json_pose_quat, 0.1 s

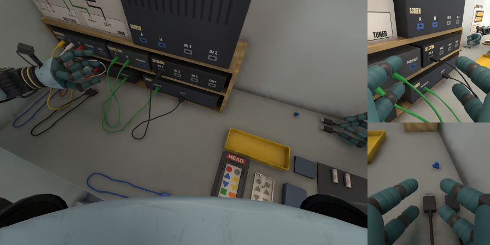R 355 -550 847, 42 85 -32, 89 -45 0, 23, tips 19 -19 131, 19 20 131, -19 20 131, -19 -20 131. L 478 269 992, 29 -96 0, -96 -29 0, 59, tips 19 38 131, 19 -38 131, -19 -38 131, -19 38 131. Base. Head 0 60. Camera 118 -1 1296, 49 0 -87, 0 -100 0
{"right": {"position": [0.355, -0.550, 0.847], "rotation": [0.306, -0.691, -0.427, -0.497], "gripper": 0.023, "thumb": [0.019, -0.019, 0.131], "index": [0.019, 0.020, 0.131], "middle": [-0.019, 0.020, 0.131], "ring": [-0.019, -0.020, 0.131]}, "left": {"position": [0.478, 0.269, 0.992], "rotation": [0.423, 0.567, -0.422, 0.567], "gripper": 0.059, "thumb": [0.019, 0.038, 0.131], "index": [0.019, -0.038, 0.131], "middle": [-0.019, -0.038, 0.131], "ring": [-0.019, 0.038, 0.131]}, "base": [0.000, 0.000, 0.000], "head": [0.001, 1.052]}

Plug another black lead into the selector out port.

{"right": {"position": [0.359, -0.548, 0.841], "rotation": [0.315, -0.683, -0.439, -0.491]}, "left": {"position": [0.478, 0.269, 0.991], "gripper": 0.060, "thumb": [0.019, 0.037, 0.131], "ring": [-0.019, 0.037, 0.131]}}
